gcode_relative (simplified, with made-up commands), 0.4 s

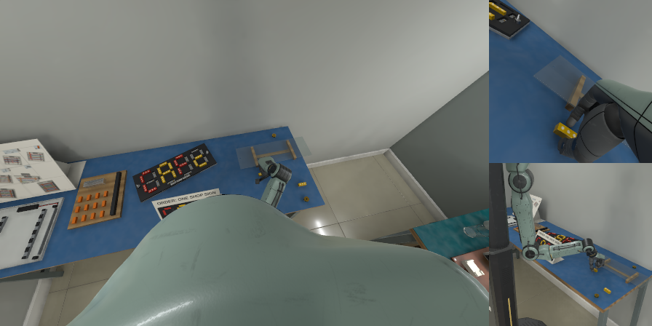R 487 -233 22, 2 0 -100, 100 -3 2, 11, tips 20 35 149, 21 78 150, 8 52 90, -13 49 79. Base. Camera 95 -18 863, 50 -14 -86, -26 -96 0

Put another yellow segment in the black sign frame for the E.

G91 G1 X0.0 Y0.0 Z0.0 A0.0 B0.0 C0.0 S3.7
M100 (thumb) -0.1 5.2 0.0
M100 (index) 0.1 -4.9 0.0
